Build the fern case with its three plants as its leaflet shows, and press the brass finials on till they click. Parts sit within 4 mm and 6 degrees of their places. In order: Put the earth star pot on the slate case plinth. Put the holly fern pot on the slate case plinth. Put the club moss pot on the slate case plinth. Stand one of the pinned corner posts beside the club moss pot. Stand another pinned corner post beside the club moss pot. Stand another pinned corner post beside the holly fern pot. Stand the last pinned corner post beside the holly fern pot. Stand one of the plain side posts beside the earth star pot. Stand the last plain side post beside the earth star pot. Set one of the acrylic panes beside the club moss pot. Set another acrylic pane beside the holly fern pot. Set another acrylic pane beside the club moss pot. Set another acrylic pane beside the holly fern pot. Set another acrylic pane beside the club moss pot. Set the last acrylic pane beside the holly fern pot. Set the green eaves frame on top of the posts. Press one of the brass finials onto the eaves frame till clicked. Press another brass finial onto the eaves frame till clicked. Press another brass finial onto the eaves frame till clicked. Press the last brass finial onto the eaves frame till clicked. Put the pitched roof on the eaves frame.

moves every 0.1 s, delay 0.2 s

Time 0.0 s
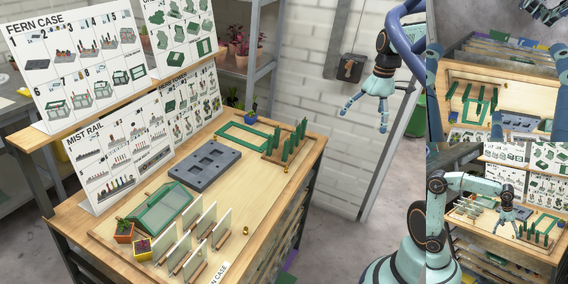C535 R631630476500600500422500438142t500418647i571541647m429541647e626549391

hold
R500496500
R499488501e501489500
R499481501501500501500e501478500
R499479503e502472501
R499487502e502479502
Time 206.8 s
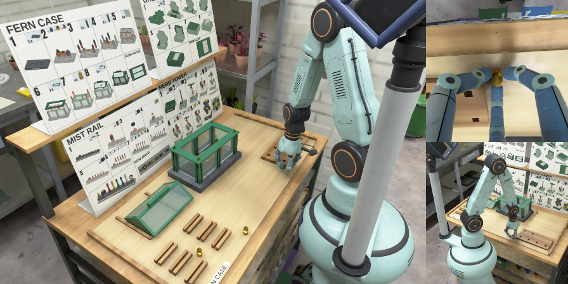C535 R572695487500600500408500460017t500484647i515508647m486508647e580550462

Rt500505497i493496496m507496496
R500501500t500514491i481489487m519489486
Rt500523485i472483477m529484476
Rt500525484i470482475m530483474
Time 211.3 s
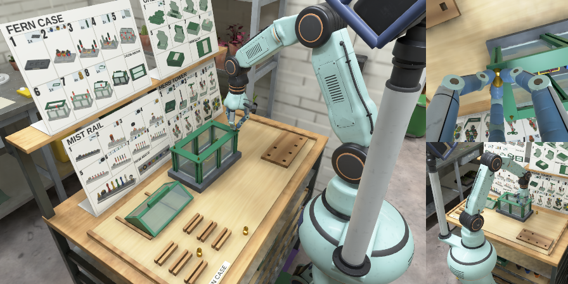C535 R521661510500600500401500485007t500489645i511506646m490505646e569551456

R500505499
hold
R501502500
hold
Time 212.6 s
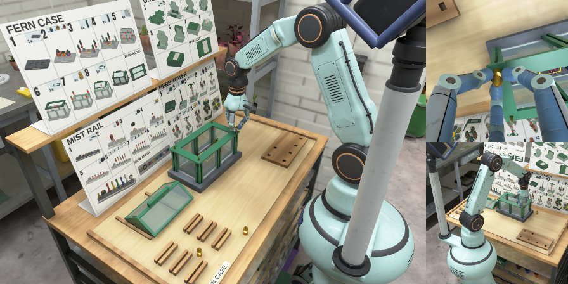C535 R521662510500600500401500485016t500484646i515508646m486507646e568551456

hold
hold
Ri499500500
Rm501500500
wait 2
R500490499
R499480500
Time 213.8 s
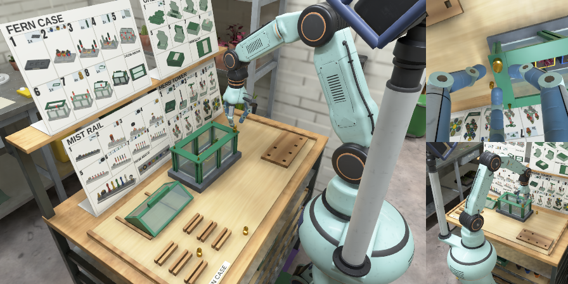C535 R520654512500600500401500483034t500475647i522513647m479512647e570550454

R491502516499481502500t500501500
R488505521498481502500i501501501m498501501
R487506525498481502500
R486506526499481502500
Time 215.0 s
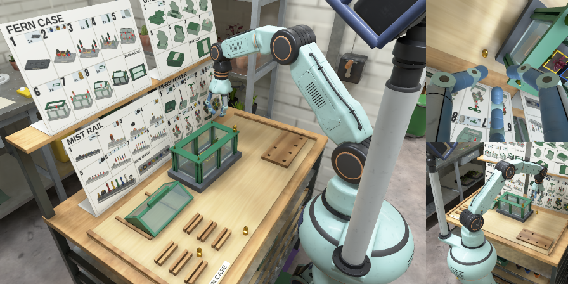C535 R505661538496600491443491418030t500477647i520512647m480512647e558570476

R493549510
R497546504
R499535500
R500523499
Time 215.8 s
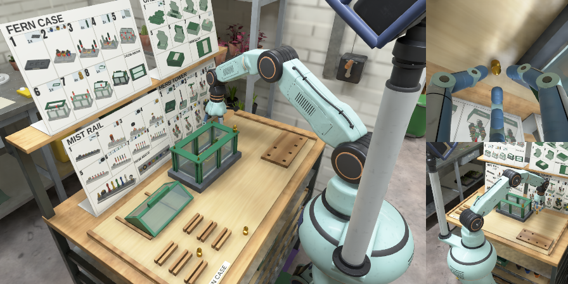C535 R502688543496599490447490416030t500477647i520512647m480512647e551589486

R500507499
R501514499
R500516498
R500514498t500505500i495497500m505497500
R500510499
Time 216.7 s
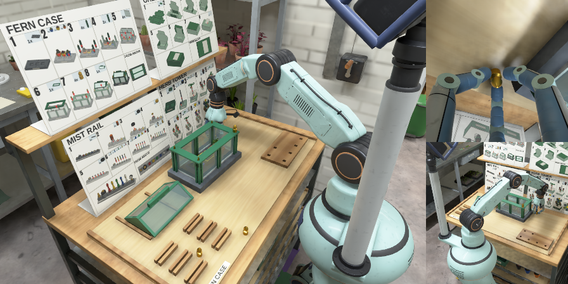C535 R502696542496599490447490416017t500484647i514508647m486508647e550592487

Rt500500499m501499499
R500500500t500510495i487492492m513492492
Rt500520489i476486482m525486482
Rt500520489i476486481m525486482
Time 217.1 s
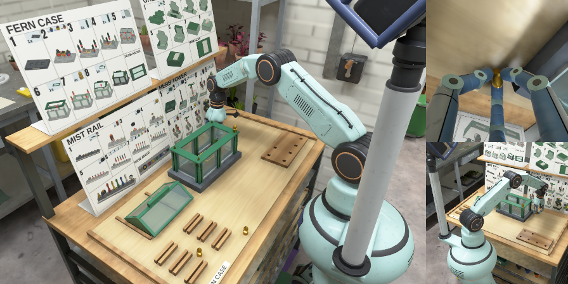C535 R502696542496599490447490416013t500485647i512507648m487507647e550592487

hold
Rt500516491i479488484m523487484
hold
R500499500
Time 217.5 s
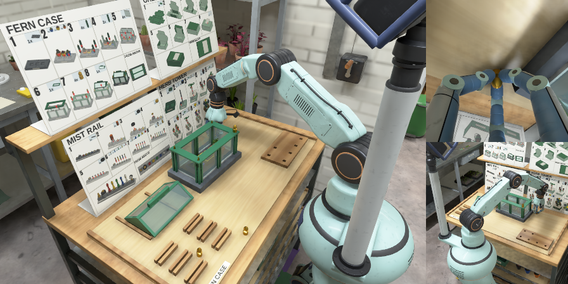C535 R502696542496599490447490416008t500488646i510506646m489506646e550591487

R500491500
R501481501
R501471501
R500463501
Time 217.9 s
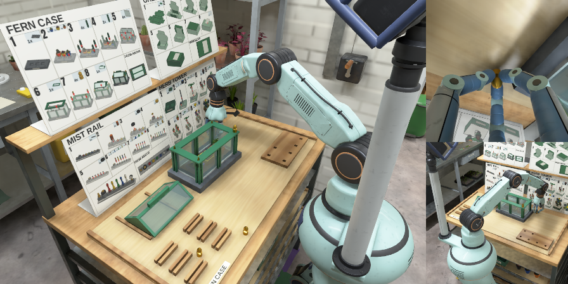C535 R502693542496599491447490416008t500488646i510506646m489506646e550591487

R499455501500499500500
R499451499
R498453495500500500500t500517490i477487483m525486482
R496455489502500499500t500519488i475485480m527484479
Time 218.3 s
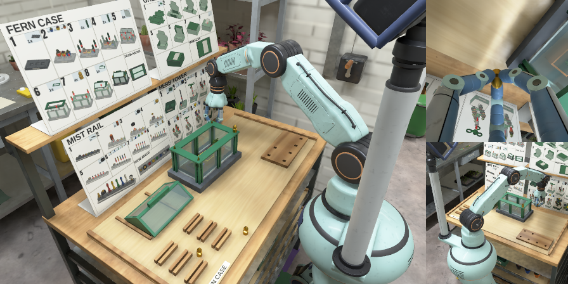C535 R502673543496600491448490415008t500488646i509506646m489506646e553581483

R495461479504500498500t500518489i476486482m526485481
R495467471505500498500t500516491i479488485m523487484
R494479470505500498500
R495492474504500498500t500517490i477487483m525486482
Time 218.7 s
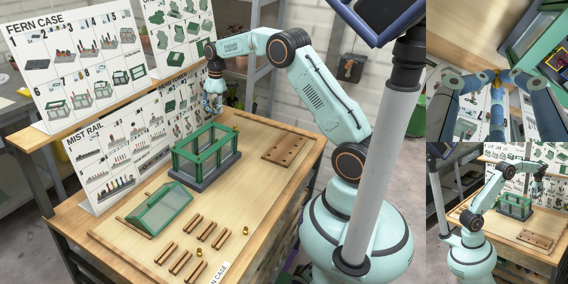C535 R500657536497600495448495415008t500488645i509506646m489506646e555573476

R497505485502500498500t500516491i479488485m523487484
R498511495
R499509501
R500503501
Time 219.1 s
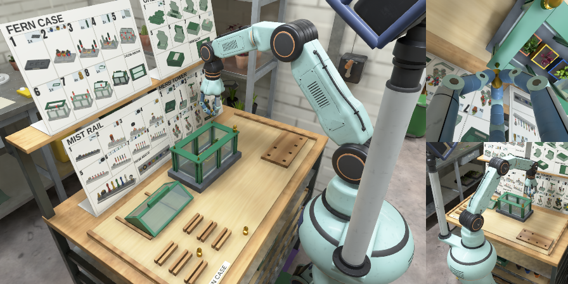C535 R498656527500600501448500415008t500488645i509506646m489507646e555565467

hold
hold
R500507499
R500513498
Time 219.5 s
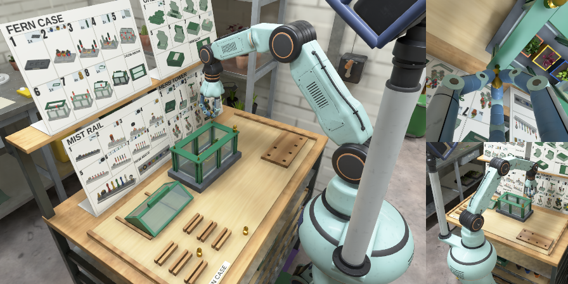C535 R498657527500600500448500415008t500488646i509506646m489507646e555565468

R500513498
R500511499
R500510500
R499509500
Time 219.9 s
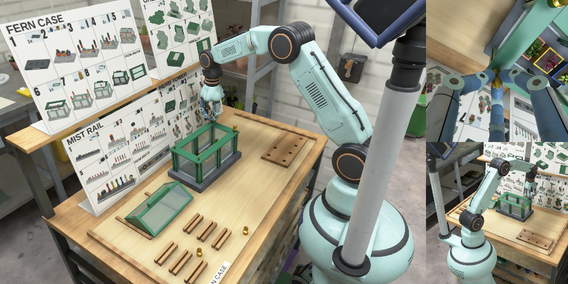C535 R498661527500600500448500415008t500488646i509506646m489507646e554566468

R499507500t500517490i477487483m525486482
R500507500t499519488i475486480m527484479
Rt499522487i472484478m530483476
Rt499523486i471484476m531483475
hold
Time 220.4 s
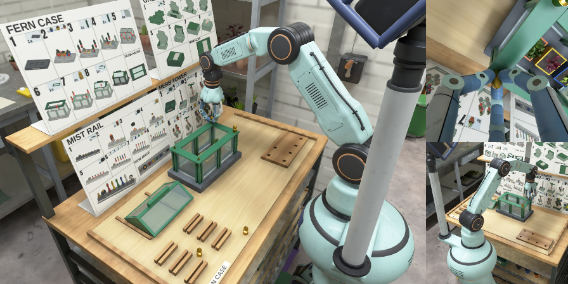C535 R498663527499600501448500415007t500489645i509506645m489506646e554567469

R499504500
R499501500
R499499500
R499496499
Rt499520487i474486479m528484478
Rt499517490i478488484m524486483
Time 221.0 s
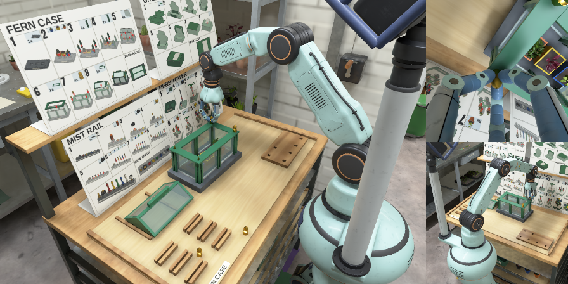C535 R498662527500600500448500415007t500488645i509505646m489506646e554567468

Rt499519488i475487481m527485479
Rt499522486i472485478m530483476
Rt499523485i471485476m531483474
R500502500m531483475
R500504500t499523486
Rt499521488i474486480m528484478
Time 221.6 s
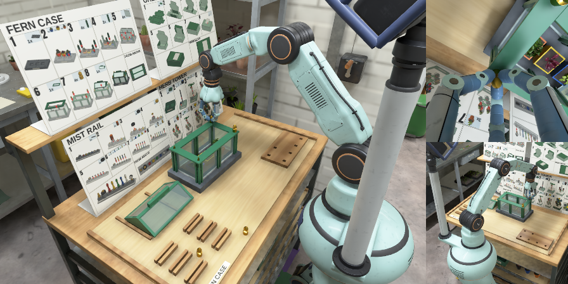C535 R498662527500600500448500415007t500488645i509505646m489506646e554567468

Rt499522486i473485478m529483476
Rt499521487i474486480m528484478
Rt499516491i479490486m523487484
Rt499513493i483491489m519489488
Rt500505498i494497497m507496497
Rt500499500i501500500m499500500
R500502500t500497500i502501500m498501500
Rt500496499i504502499m496502499
Rt500488500i511507500m490506500
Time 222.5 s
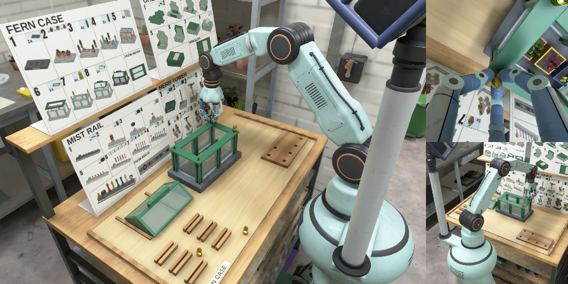C535 R498662527500600500448500415010t500487646i511506646m488507647e554567468

Rt500487500i513508500m489507500
Rt500493501i508505501m494504501
Rt500499501i502501501
hold
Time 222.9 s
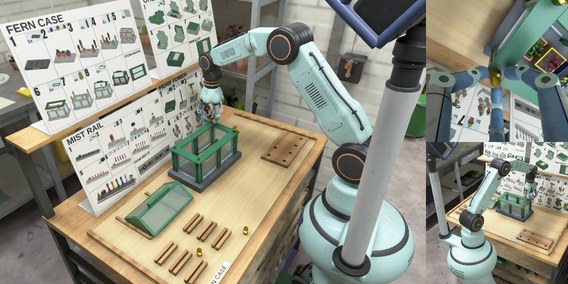C535 R498663527500600500448500415035t500474646i521512646m478512646e553567468

Rt500501500
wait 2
R500491500
R501482498
R503477490
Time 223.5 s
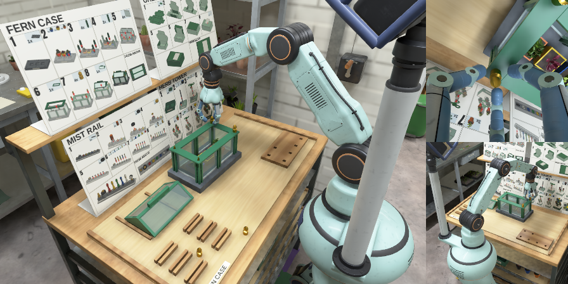C535 R498663527500600500448500415035t500475646i522512647m478513647e553567468

R505478481t500499500i501501500
R507487472499505500500
R507498465499510500500
R508504458500512500500
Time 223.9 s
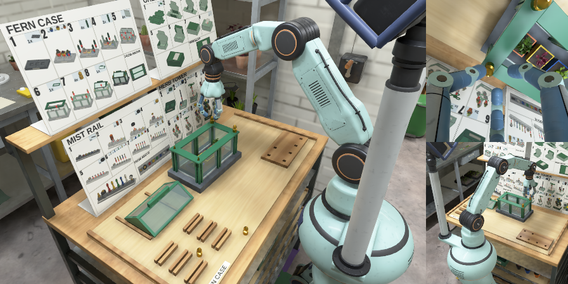C535 R499654522500600500448500415035t500475646i522513647m478513647e557562464

R508506453500511500500
R510508450499511499500
R512509450499511499500
R513509450499511500500
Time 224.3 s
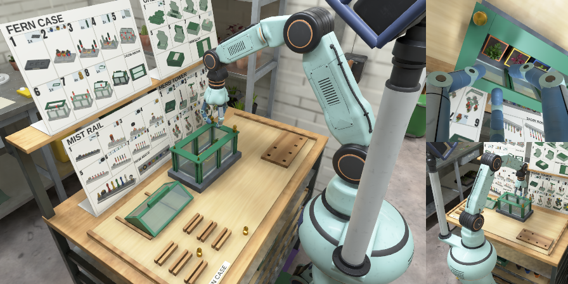C535 R502655505499600501435500424036t500474646i523513647m478513647e562553454

R514509451499511500500
R514509451499511500500
R512508449499511500500
R510507449499510500500
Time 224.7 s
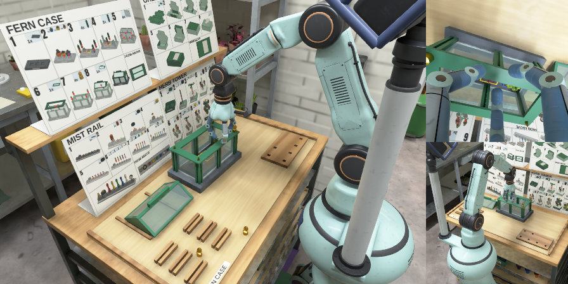C535 R508659483500600500423500436036t500474646i523513647m478513647e568547443

R509507449499510500500
R511507450499511500500
R512508452499511499500
R513509452499511499500
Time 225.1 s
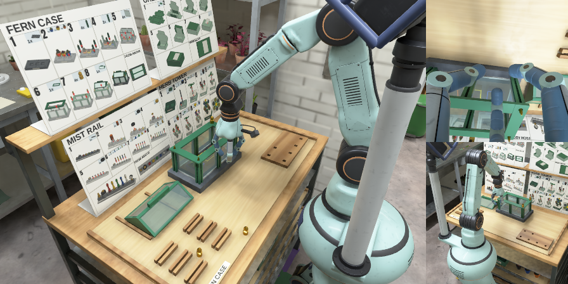C535 R513662461499600500414500449036t500474646i523513647m478513647e573543434

R512509450499511500500
R513506449499510500500
R512504451499511500500
R509505458499513500500
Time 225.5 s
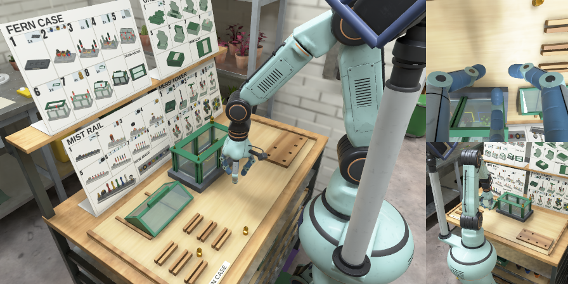C535 R520666437500600501406500467036t500474646i523513647m478513647e579540426

R506509468499513500500
R506519469499509500500
R506528467
R504535475
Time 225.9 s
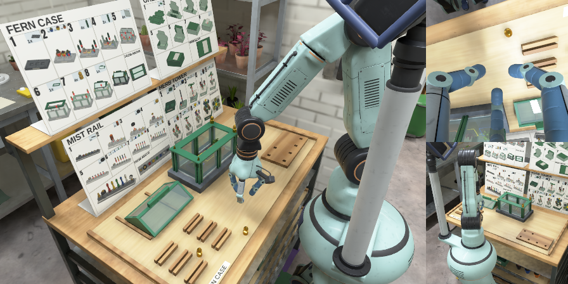C535 R523669421500600501402500483036t500474646i523513647m478513647e580540423

R500536487
R499530495
R500521498
R501511499
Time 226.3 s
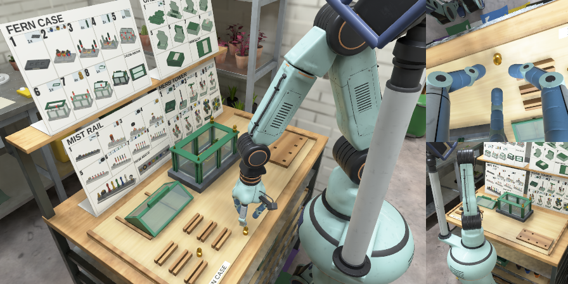C535 R525683411500600501401500486036t500474646i523513647m478513647e567544419

R500504500
hold
hold
R500507501
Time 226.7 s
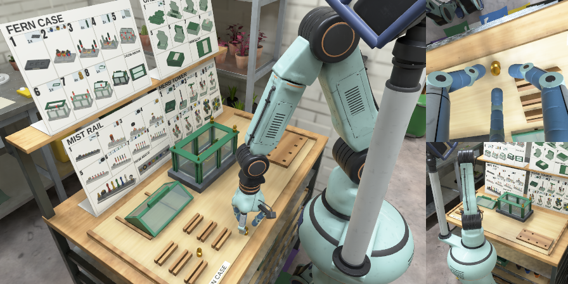C535 R525689410500600500401500485036t500474646i523513647m478513647e560547418

R501514501
R502516501
R502514501t500505500i496497500m505497500
R501508501
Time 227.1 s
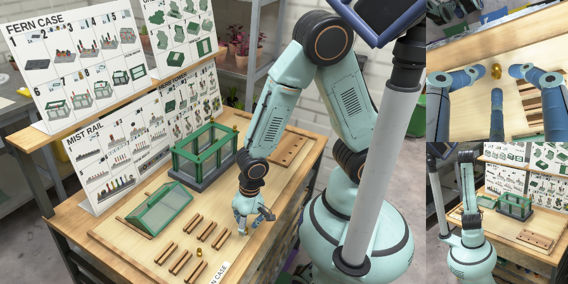C535 R525693411500600500401500486036t500474646i523513647m478513647e557549418

R500503500t500505500i495497500m505497500
Rt500505500i495497500m505497500
Rt500505500i495497500m505497500
Rt500505500i495497500m505497500
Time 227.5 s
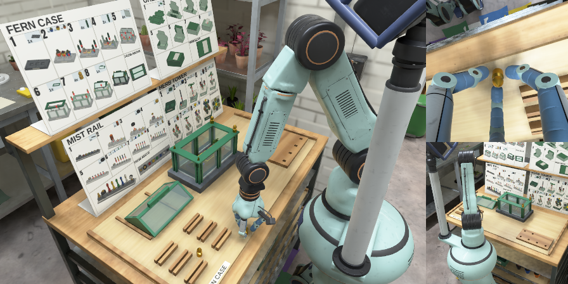C535 R526696411500600500401500486025t500479646i518510647m483510647e553551418

Rt500505500i495497500m505497500
Rt500505500i495497500m505497500
Rt500505500i499500499m501499499
Rt500505497i492495495m509495495
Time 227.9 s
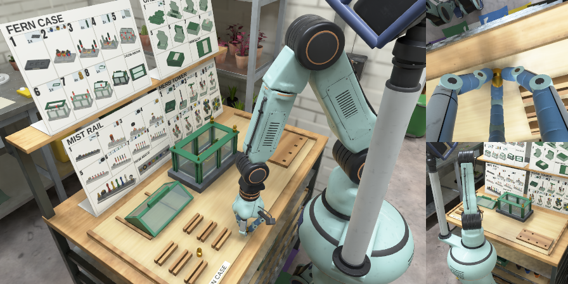C535 R526696411500600500401500485013t500486647i513507647m488507648e553551418

Rt500514491i479488486m521488485
Rt500510494i485491491m516491491
hold
R500498500t500511494i485492491m515492491
R500489501i484491490m516491490
